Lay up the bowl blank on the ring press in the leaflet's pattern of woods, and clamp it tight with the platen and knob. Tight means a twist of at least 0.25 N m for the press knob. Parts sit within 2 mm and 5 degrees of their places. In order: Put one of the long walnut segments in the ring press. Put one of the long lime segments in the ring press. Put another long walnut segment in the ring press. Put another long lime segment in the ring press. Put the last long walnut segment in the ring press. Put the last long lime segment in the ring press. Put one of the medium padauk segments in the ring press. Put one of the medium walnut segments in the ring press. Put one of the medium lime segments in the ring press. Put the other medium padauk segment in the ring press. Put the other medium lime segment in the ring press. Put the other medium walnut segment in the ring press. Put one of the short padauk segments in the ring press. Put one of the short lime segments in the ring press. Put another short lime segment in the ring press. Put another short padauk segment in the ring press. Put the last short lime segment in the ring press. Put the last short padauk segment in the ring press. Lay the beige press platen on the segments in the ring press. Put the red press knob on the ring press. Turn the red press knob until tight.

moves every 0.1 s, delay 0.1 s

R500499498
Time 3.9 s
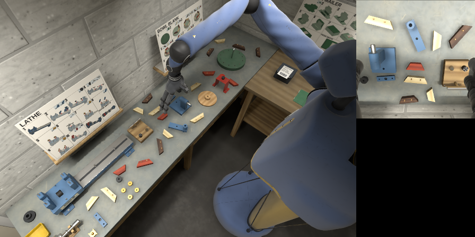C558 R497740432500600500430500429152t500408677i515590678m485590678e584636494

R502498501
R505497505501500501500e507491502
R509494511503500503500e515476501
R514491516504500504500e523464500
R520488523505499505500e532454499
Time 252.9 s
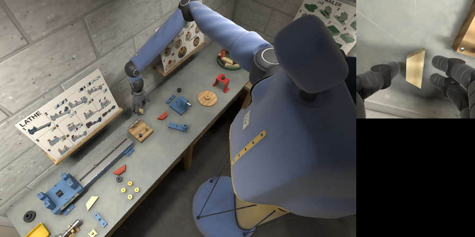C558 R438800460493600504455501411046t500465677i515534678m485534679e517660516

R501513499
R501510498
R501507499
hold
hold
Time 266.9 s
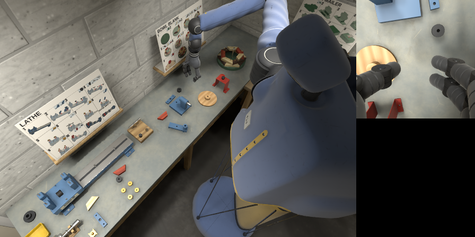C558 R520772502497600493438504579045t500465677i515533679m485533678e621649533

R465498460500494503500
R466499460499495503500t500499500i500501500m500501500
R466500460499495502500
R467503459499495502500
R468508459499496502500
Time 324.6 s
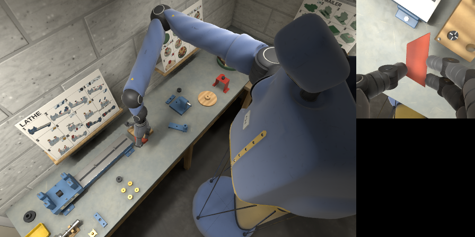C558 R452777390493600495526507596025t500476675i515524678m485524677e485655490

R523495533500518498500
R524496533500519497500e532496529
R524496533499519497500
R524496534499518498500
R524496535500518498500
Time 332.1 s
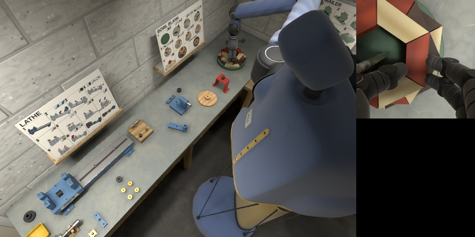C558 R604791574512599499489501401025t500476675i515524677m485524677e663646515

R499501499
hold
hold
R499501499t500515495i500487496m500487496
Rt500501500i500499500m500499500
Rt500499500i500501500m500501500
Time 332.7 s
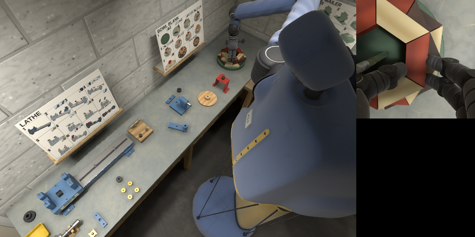C558 R604791574512599499489500401028t500474676i515525677m485524677e663646515

Rt500498500i500503500m500503500
Rt500497499i500503500m500504500
Ri500503500m500505501
Rt500498500m500505501
R499500499m500506502
Ri500501500m500506502
Rm500507502
hold
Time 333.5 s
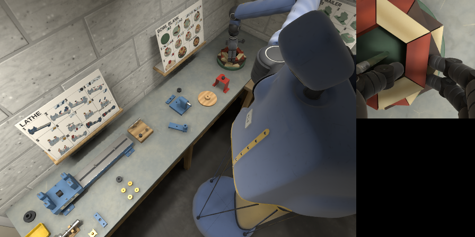C558 R604792574512599499489500401035t500470676i515529678m485526676e663647515

Rm500508503
hold
R499498499m500506502
R499493499
R499485499
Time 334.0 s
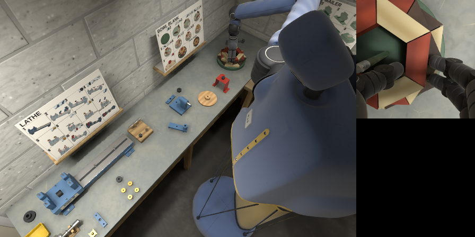C558 R603791574512599499489500401038t500470676i515529678m485533678e663646515

R498477499t500499500i500501500m500498500e502497499
R497473497t500498500e503497498
R496473494t500497501i500502501e503496498
R491477486500499500500
R483483475500498501500i500501500
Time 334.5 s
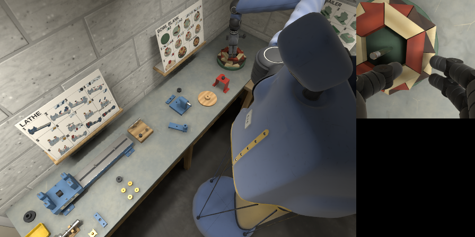C558 R601778571512599500490501401041t500468676i515531678m485532678e667643512

R476489465499497501500e501499500
R472494458499496501500e499504501
R469497455499495502500t500498500i500502500m500502500e497504502
R469498454499494502500e496505503
R469497454499494502500t500496500i500505500m500504500e491504506
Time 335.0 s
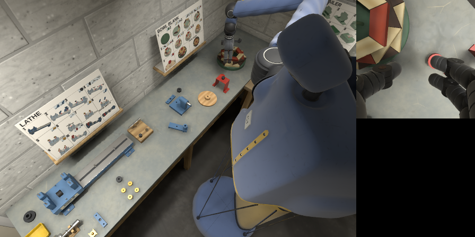C558 R588775552509600501497501400043t500466677i515532678m485532678e669643511

R468499453498494502500i500504500e491505507
R469500453498493502500t500495500i500505500m500505500e489504508
R470499453499493502500e488506508
R471498453499493502500t500496500i500503500m500503500e486505509
R473500453499494502500t500498500m500502500e484506510
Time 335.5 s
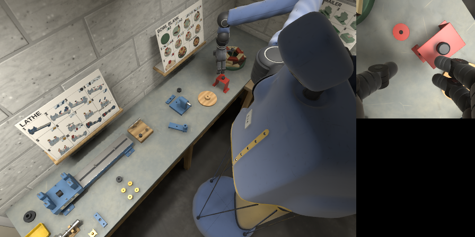C558 R571775527506600501509500400055t500461677i515538678m485538678e665644514

R474504452499494502500t500498500i500502500m500502500e482505511
R477511454499494502500e478506513
R479517456499494502500e475507514
R482520459499495502500i500501500e474507514
R486520464499495502500e475506511
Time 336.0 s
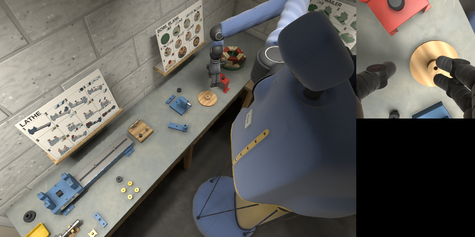C558 R558781502502600501521500402059t500459677i515540678m485540678e652647521

R490517470499496502500e481505509
R492512476499497502500e483503507
R495508484e489502504
R498504491e496502501
hold
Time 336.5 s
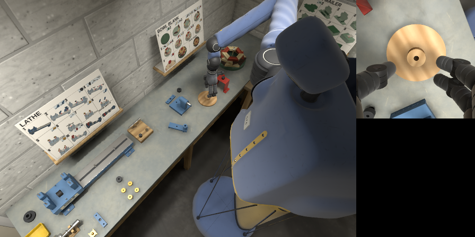C558 R553789489500600500526500403059t500459677i515540678m485540678e640650526

R501501498
hold
hold
hold
hold
R501499499
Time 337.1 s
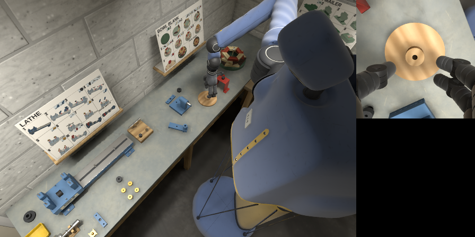C558 R554789489500600500526500403059t500459677i515540678m485540678e639649527

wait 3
R501502500
R501507500
R501513500
R501516500e487495505
R501517500e483492506
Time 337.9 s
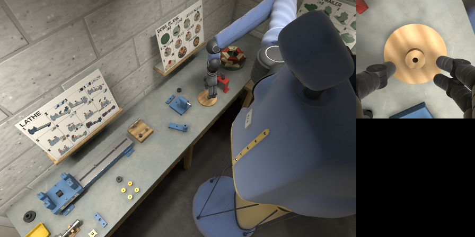C558 R554793489500600500526500403059t500459677i515540678m485540678e637649528

R501515500t500501500i500499500m500499500
R500513500e482492506
R501513499e481493506
R501510499e485494504
R500507499
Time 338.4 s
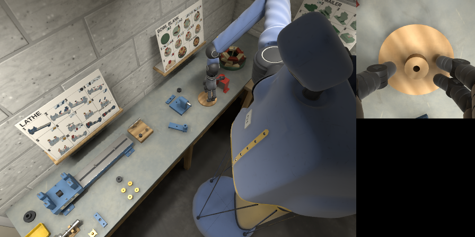C558 R554803490500600500526500403058t500459677i515540678m485539678e626646531

hold
hold
hold
Rt500509500i500492500m500491500
Rt500512500i500488500m500488500
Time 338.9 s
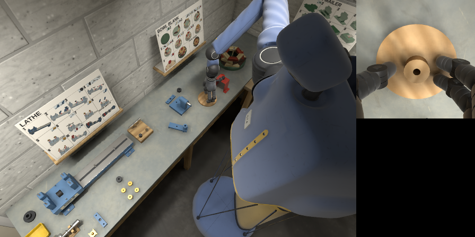C558 R554804490500600500526500403057t500459677i515539678m485539678e624645532

Rt500512500i500488500m500488500
Rt500503499i500498499m500497499
Rt500513496i500491497m500490497
Rt500522492i500484495m500483495
Rt500525490i500481494m500480494
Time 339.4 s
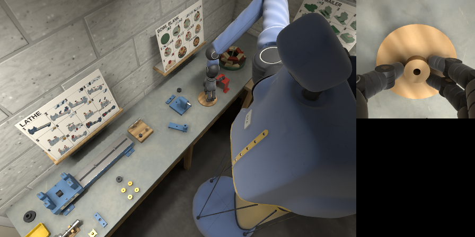C558 R554804490500600500526500403030t500474675i515527677m485526677e624645532

Rt500523491
Ri500482495
Rt500521492i500483495m500483495
Rm500484495
Rt500520492i500484495
Rt500520493
R500496499t500519493m500485495
R500491499
R501484499i500485496
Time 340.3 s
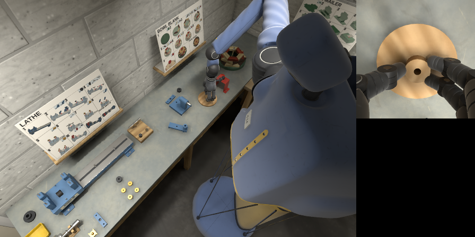C558 R554803490500600500526500403028t500475676i515526677m485524677e626645531

R501477499t500518493
R500471500m500486496
R500467501t500518494i500486496e522495493
R498464507t500517494e525495491
R497460515e526494490
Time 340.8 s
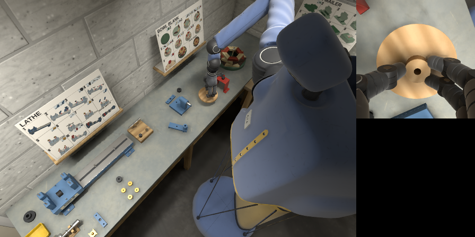C558 R554791490500600500526500403028t500475676i515526677m485525678e634642529

R500460525t500516494i500487496m500487496e529492488
R504464533e529491487
R511472538t500515495m500488496e531492485
R516477542i500488496e531491484
R521483543e529493484
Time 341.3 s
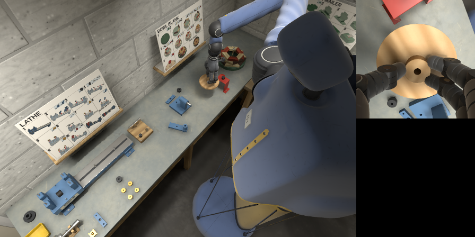C558 R555772505499600500526500403028t500475676i515526677m485525678e651638522

R523487545e524492486
R524492544e520493488
R525495544e517494489
R526497543t500514495e513496491
R526497542e511496492
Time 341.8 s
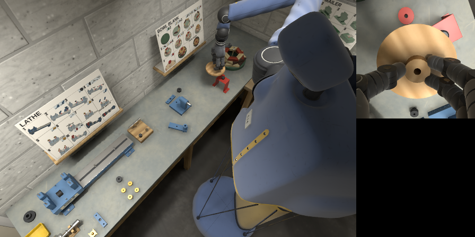C558 R568767530500600499526499403028t500475676i515526677m485525678e664634514

R526497542m500489496e508496494
R528497543e505498496
R528497542e503497498
R527499539e501498499
R526498536e500499500
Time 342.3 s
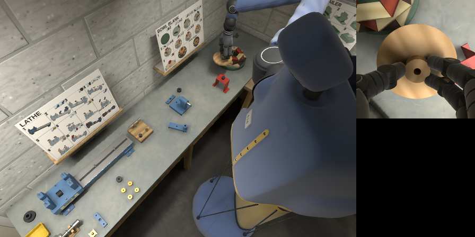C558 R583766554500600499526499403028t500475676i515526677m485525677e669631510

R523498532e498500501
R520498527501500500500t500515494m500488496e497500502
R517498522e496502503
R516498521
R516500520
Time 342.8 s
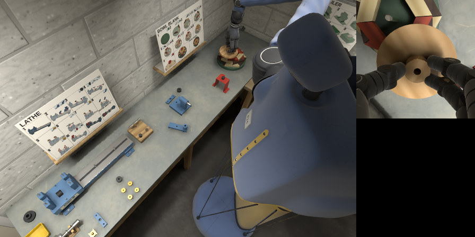C558 R596766573499600499526499403028t500475676i515526677m485524677e670630509

R516501519t500516494i500487496m500487496
R516501519i500486496
R516501518e493505506
R516501518e493507506
R513501515
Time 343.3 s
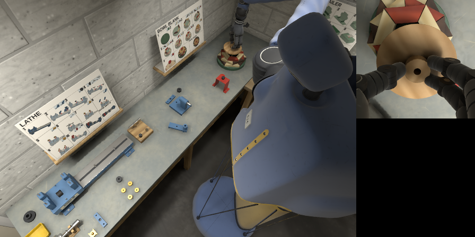C558 R605768583499600499526499403028t500475676i515526677m485524677e669629510

R509500510
R504499506
R501498502
hold
R499498498
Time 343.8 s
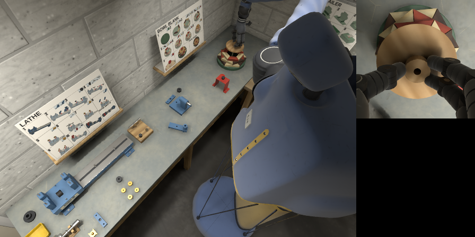C558 R609769589499600499526500403028t500475676i515526677m485524677e668630511

hold
hold
hold
R498498499
hold
hold
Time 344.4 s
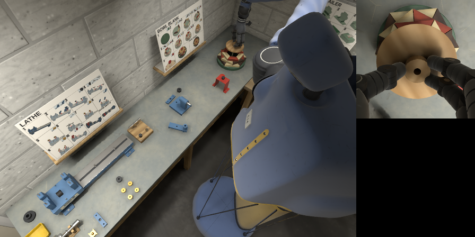C558 R609768589499600500526500403028t500475676i515526677m485524677e668630511

hold
R499500498
R499502498499499499500
R498503499
R498503499500500500500
R499502499
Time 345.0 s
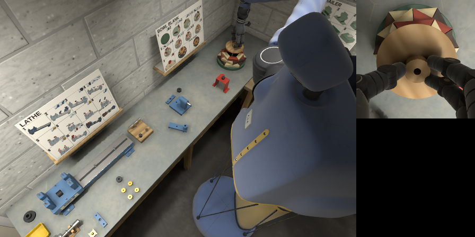C558 R609771589500600499527499404028t500475676i515526677m485524677e666630512

R500501499
R500501499
R500502499
R499502498
R499501498
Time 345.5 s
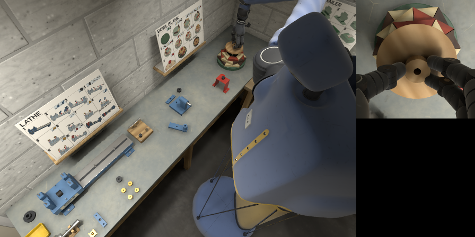C558 R609772589500600499527499404028t500475676i515526677m485524677e666631512

hold
hold
hold
R500500499
R500502499
R499504499
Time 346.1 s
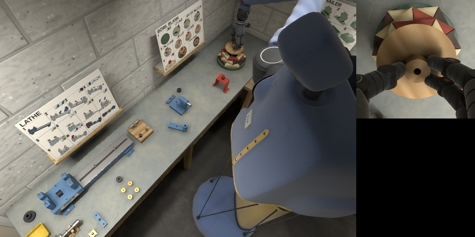C558 R609773588500600499527499404028t500475676i515526677m485524677e666631512

R499506499e493510506
R499507499
R499507498
R499507498
R499507499
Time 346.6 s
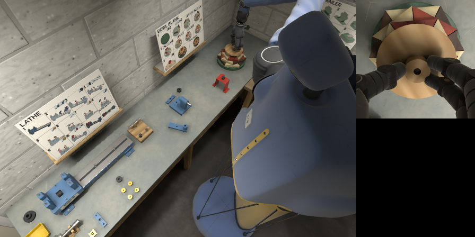C558 R609778589500600499527499404028t500475676i515526677m485524677e665634513

R499506499
R498506499
R499505498
R500504498
R500503499
